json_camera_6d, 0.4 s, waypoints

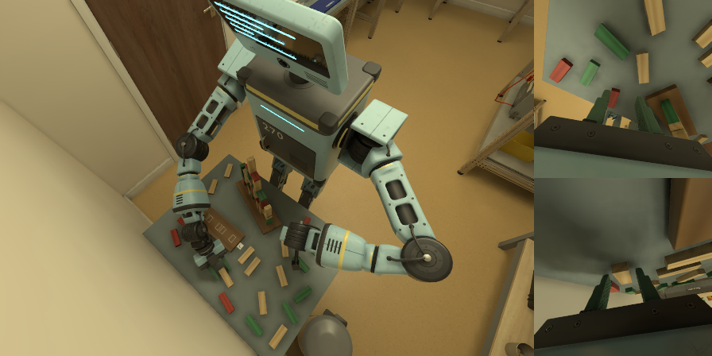R -170 364 935, 42 83 36, 81 -52 27, 44. L 112 228 901, 11 28 95, -94 -27 19, 44. Base. Camera 1009, -3 -50 -87
{"right": {"position": [-0.170, 0.364, 0.935], "rotation": [-0.417, -0.177, 0.891, 0.808, -0.522, 0.274], "gripper": 0.044}, "left": {"position": [0.112, 0.228, 0.901], "rotation": [-0.314, 0.920, -0.232, -0.943, -0.274, 0.192], "gripper": 0.044}, "base": [0.000, 0.000, 0.000]}

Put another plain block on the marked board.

{"right": {"position": [-0.169, 0.367, 0.940], "rotation": [-0.417, -0.177, 0.891, 0.808, -0.522, 0.274], "gripper": 0.044}, "left": {"position": [0.112, 0.228, 0.901], "rotation": [-0.314, 0.921, -0.232, -0.943, -0.274, 0.192], "gripper": 0.044}, "base": [0.000, 0.000, 0.000]}
